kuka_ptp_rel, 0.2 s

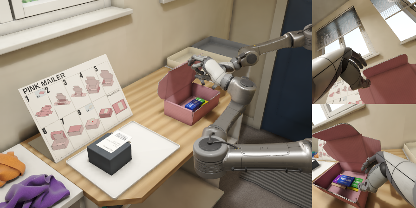R joints 86 73 -92 96 -71 12 -132, 694 -138 896, 9 75 -66, 100 -4 9, 40, tips 14 22 134, 25 79 135, 7 79 135, -10 44 72. L joints 72 47 -69 122 -17 -83 101, 684 45 1045, 88 -20 -44, -46 -10 -88, 44, tips 14 -21 134, 26 -80 135, 7 -80 135, -11 -43 71. Torso joints 510. Base. Camera 169 1100 1591, 48 -71 -52, -83 -56 0

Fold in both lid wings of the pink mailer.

R: PTP_REL {A1 0.06, A2 0.37, A3 0.76, A4 0.12, A5 0.72, A6 0.86, A7 -0.27}
R: GRIP(46.2)
L: PTP_REL {A1 -2.25, A2 3.09, A3 3.98, A4 1.97, A5 5.96, A6 2.89, A7 2.60}
L: GRIP(44.2)
